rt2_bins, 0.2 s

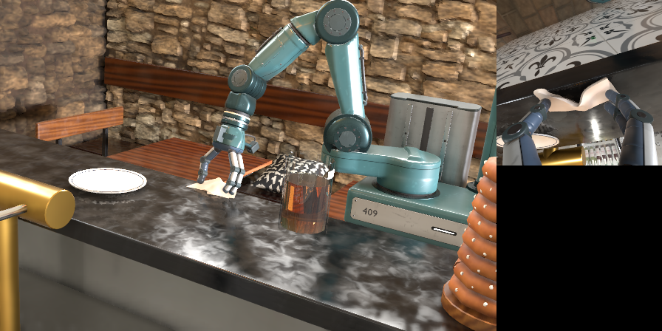R 274 -352 16, 38 -4 -92, 24 97 6, 73, tips 0 -46 122, 10 42 124, -10 41 123. Camera 1353 292 435, -85 -45 -28, -49 87 9

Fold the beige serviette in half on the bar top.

0 128 127 127 128 128 128 56 128 127 128 128 128 128 128 128 128
